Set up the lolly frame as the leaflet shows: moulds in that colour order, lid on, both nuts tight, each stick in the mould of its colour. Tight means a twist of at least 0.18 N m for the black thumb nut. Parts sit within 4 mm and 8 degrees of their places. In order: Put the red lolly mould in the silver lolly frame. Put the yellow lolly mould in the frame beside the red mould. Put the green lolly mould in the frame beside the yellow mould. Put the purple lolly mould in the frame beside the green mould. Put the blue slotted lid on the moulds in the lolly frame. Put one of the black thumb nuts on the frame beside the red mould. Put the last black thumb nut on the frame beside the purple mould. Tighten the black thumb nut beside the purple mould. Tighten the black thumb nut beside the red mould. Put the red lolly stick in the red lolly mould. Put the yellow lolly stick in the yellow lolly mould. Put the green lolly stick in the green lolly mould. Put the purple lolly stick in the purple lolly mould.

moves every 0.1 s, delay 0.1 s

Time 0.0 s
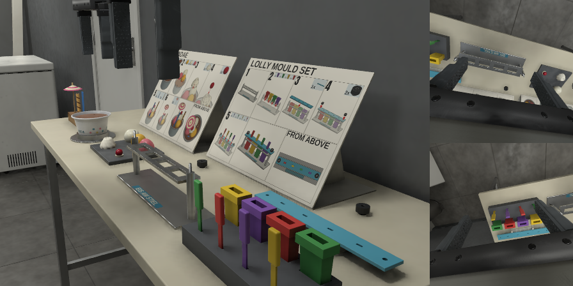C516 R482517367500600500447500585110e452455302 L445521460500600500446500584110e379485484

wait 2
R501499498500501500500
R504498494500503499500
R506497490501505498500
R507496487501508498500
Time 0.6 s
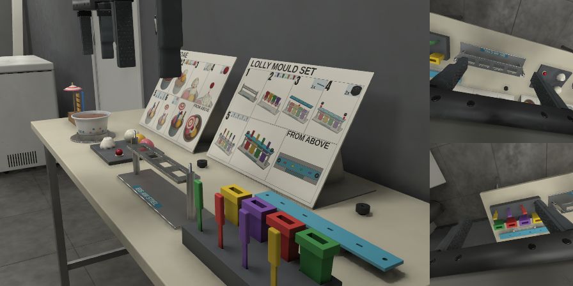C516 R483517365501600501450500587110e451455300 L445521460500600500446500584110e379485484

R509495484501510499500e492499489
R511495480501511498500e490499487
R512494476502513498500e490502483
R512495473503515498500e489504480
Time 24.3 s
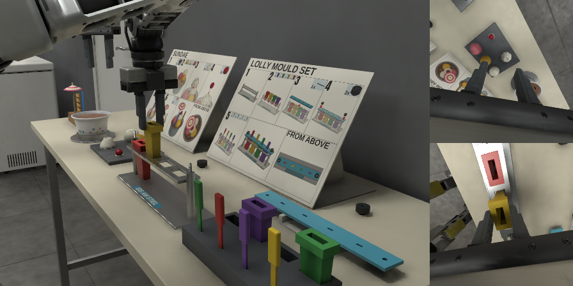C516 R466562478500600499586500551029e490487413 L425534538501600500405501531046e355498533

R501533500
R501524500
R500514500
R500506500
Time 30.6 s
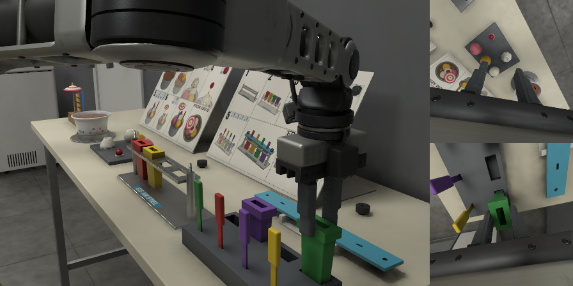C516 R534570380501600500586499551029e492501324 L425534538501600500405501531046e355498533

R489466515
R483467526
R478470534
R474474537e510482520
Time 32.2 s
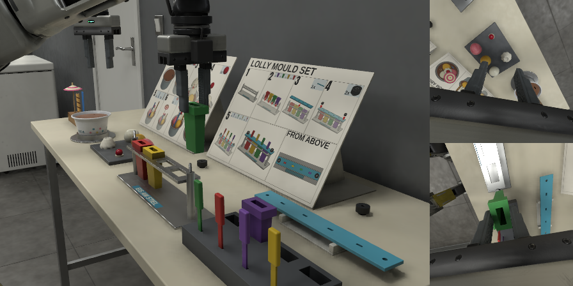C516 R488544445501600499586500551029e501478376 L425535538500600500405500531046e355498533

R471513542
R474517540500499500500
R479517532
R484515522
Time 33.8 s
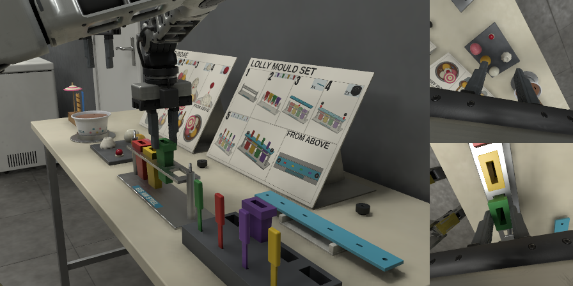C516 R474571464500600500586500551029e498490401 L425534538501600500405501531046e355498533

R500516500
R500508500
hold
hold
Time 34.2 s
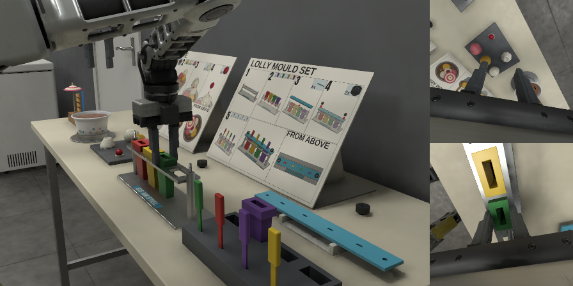C516 R474575464501600500586499551029e498492402 L425534538501600500405501531046e355498533

R500500500500500500515
hold
hold
hold
R500498500
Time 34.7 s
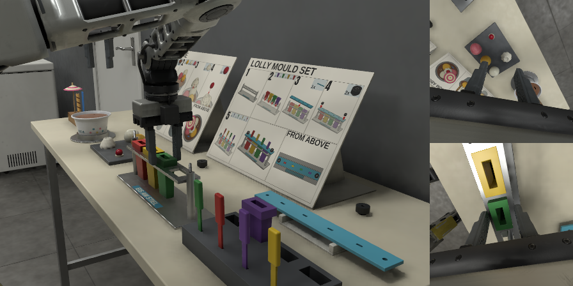C516 R474575464501600500586499551044e498493402 L425534538501600500405501531046e355498533

R500489499
R502480497
R510479487500500500504
R518483475
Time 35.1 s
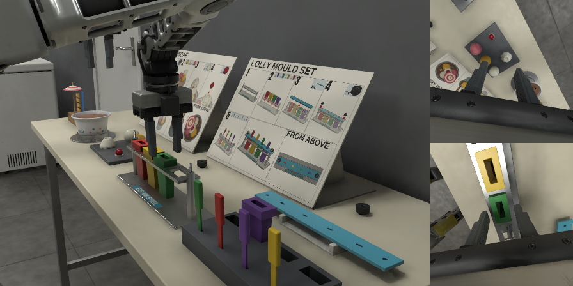C516 R476568462501600500586499551048e499489398 L425535539501600500405501531046e355498533

R526485466
R530487461e510490454
R533490459e508493452
R534493458499499500500e506499452
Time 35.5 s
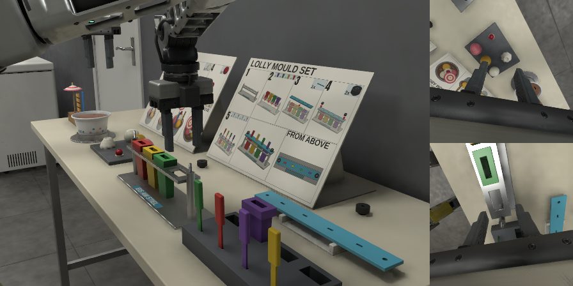C516 R487563448500600501586499551048e503486384 L425535538501600500405501531046e355498533

R533496458e503502452
R532498457499500500504e500503453
R532502457e498507455
R531507458e496509459
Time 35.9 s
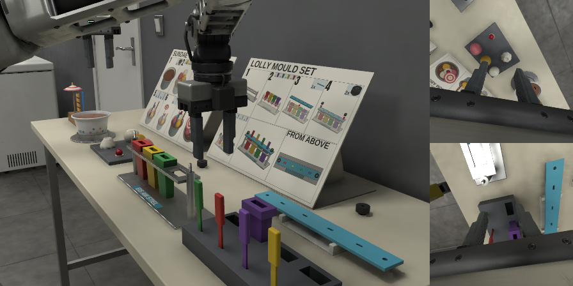C516 R501561429500600500586500551052e504486362 L425534538501600500405501531046e355498533

R530512460e494510462
R527515463
R522516470500499500500
R516514479
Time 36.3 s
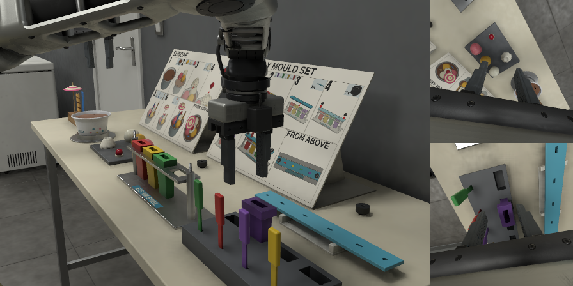C516 R514567412500600500586500551052e502491346 L425534538501600500405501531046e355498533

R509508489499500500503
hold
R500500500500500500496
hold
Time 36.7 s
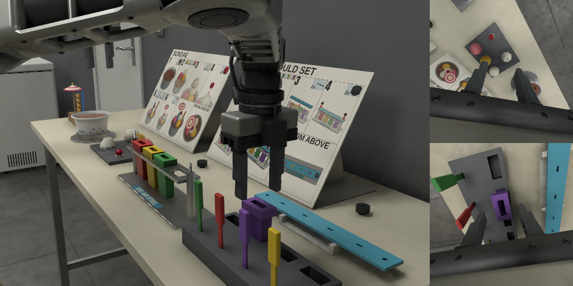C516 R517570408500600500586500552053e501494342 L425534539501600500405501531046e355498533

hold
hold
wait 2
R500508501
R500515501
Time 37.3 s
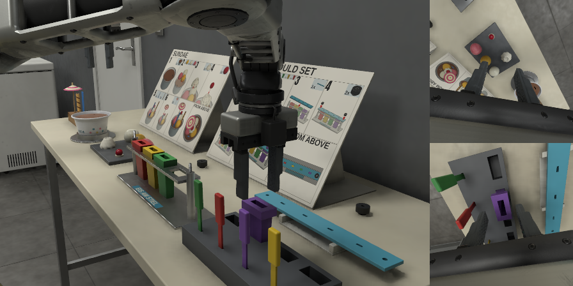C516 R517571409500600500586500552049e501494342 L425534538501600500405501531046e355498533

R501517500500501500500
R501514500
R500508500
hold
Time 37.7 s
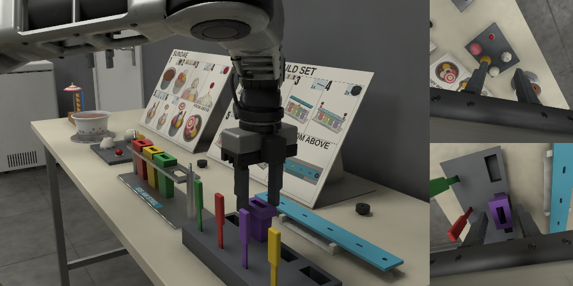C516 R517577409500600500586500551049e502496343 L425534538501600500405501531046e355498533

hold
R500500500500500500460
R501500500500500500460
R500500500500500500460
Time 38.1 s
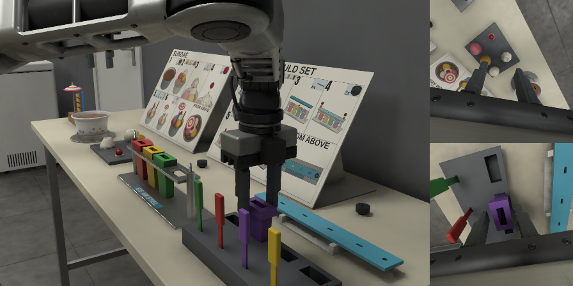C516 R517577409500600500586500551030e502496343 L425534538501600500405501531046e355498533

R500500500500500500490
R500500500500500500490
R500500500500500500490
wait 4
R500487500
R500474501e497488498
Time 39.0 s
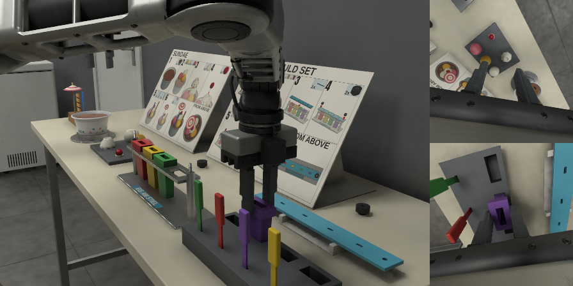C516 R517577409500600500586500551029e502496343 L425534538501600500405501531046e355498533

R498470503
R494473507
R486472517
R479470527
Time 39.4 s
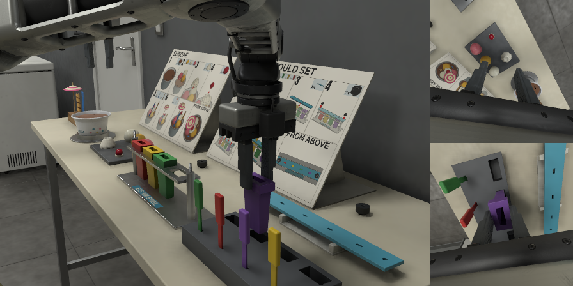C516 R516566410500600500586500551029e501492342 L425534538501600500405501531046e355498533

R474469532
R471470534
R469473536e500478533
R468476537
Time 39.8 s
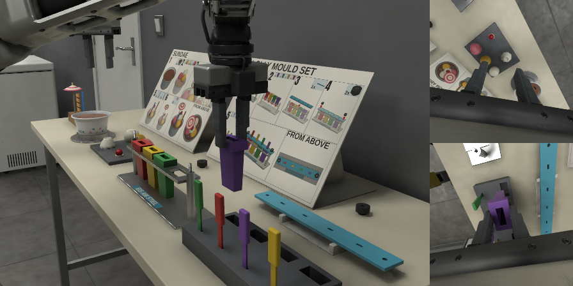C516 R504551425500600500586500551029e502482356 L425534538500600500405500531046e355498533

R468482540500500500500
R467490541
R470502537
R474513530
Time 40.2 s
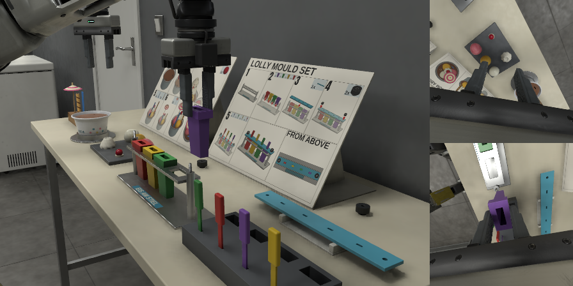C516 R491544440500600499586500551029e501477370 L425534538500600500405500531046e355498533

R483520521e498503527
R490523512
R496518505
R499512501
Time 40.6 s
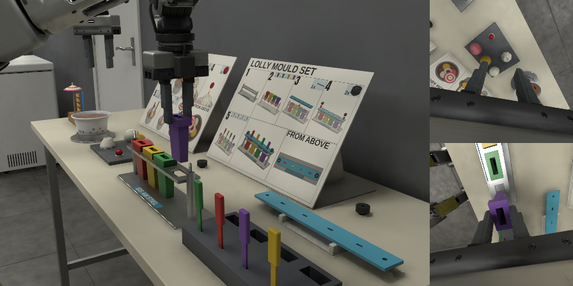C516 R483552450500600499586500551029e500478383 L425534539501600500405501531046e355498533

R500505500
hold
hold
R500506501
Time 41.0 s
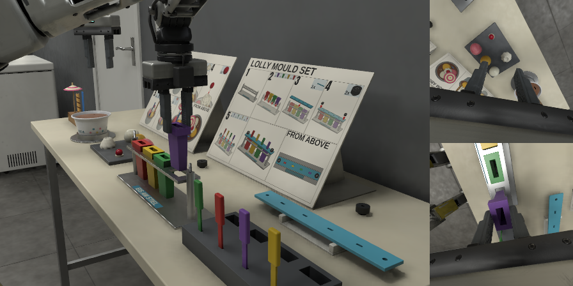C516 R482555450500600500586500551029e501480384 L425534538501600500405500531046e355498533

R500514501501499500500
R500523501
R501528500
R501532500
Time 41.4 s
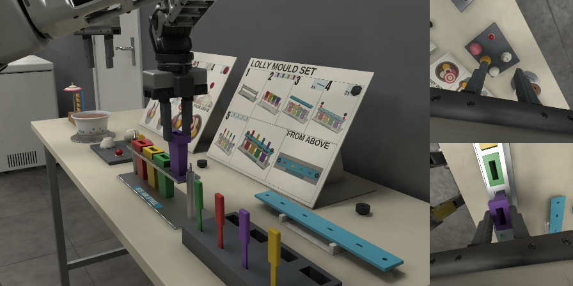C516 R482561451500600501585500552029e502483385 L425534538501600500405501531046e355498533

R500532501
R500525500
R500515500
R500507500
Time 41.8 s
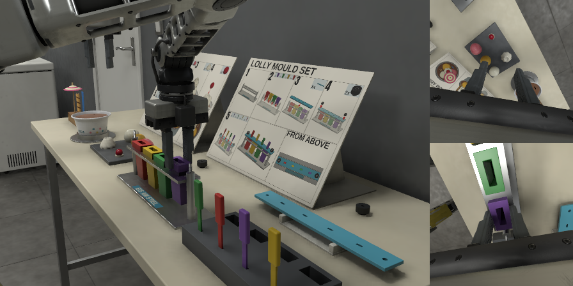C516 R482575451500600500585500552029e503490388 L425534538501600500405501531046e355498533

hold
hold
R500500500
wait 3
R500500500500500500515
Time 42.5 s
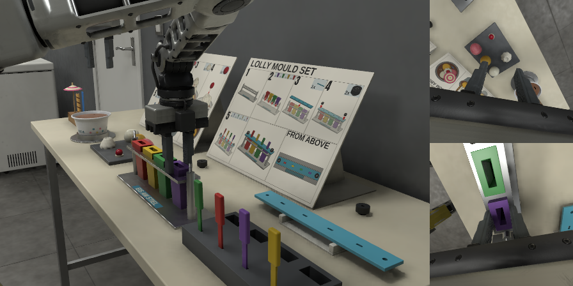C516 R482575451500600500586500552029e503490388 L425534538501600500405501531046e355498533

hold
hold
hold
R501496500
R503486499
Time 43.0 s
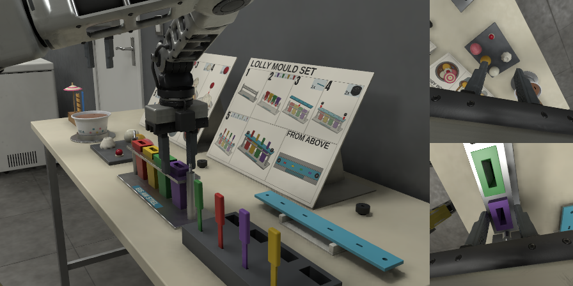C516 R482575451500600500586500552044e503490388 L425534538501600500405501531046e355498533

R510477496500500500503
R523475490
R535478485500500500504
R544485482
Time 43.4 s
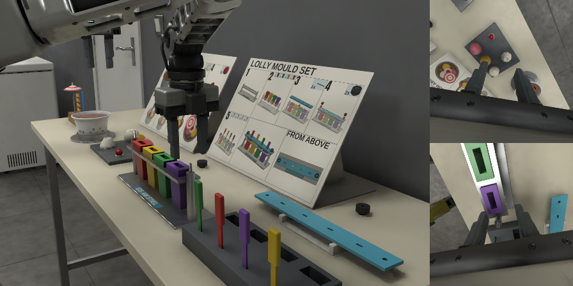C516 R490566448500600501586500552051e503487383 L425534539501600500405501531046e355498533

R549493480500500500503
R550500480
R550506481499501500504e502506485
R548512481
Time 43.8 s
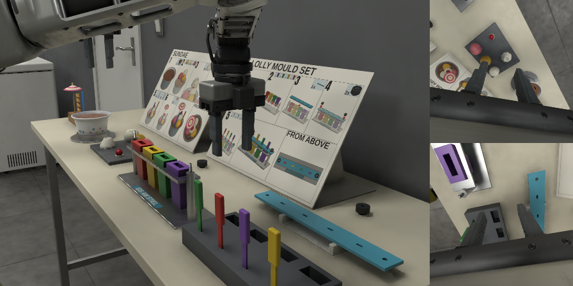C516 R511563439500600501586500552058e505488371 L425534538501600500405501531046e355498533

R546517482500500499503
R544523482500500499500
R542528483
R539532484
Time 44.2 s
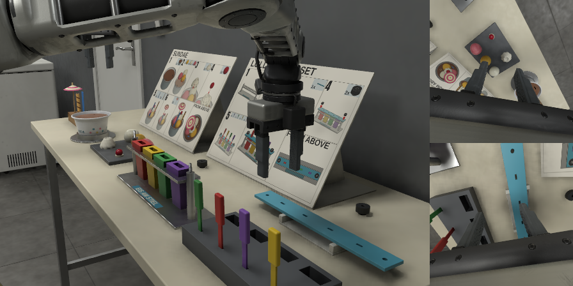C516 R533573431500600500586500551061e507496367 L425534538501600500405501531046e355498533

R534532486500501500503
R525528489
R515520494500500499500
R507509498
